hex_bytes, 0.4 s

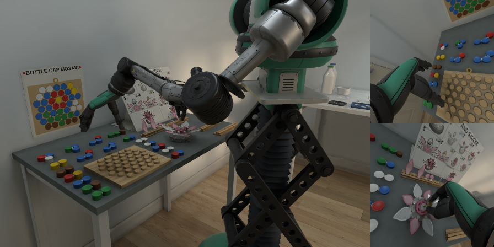R -16 371 1172, -1 100 1, -49 -1 87, 3, tips 15 33 124, 16 59 125, 7 45 67, -10 41 59, -22 40 54. L -270 310 867, 0 100 0, 100 0 0, 96, tips 15 12 123, 21 -106 124, 4 -106 125, -13 -107 122, -28 -104 102. Base. Camera 476, 0 32 95, 100 -1 0

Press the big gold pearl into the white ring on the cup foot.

8067FF858800800800FE9800800800800800800800800800800800800800800800800800800800800800000800800800800800800800800800800800800800800800800800800
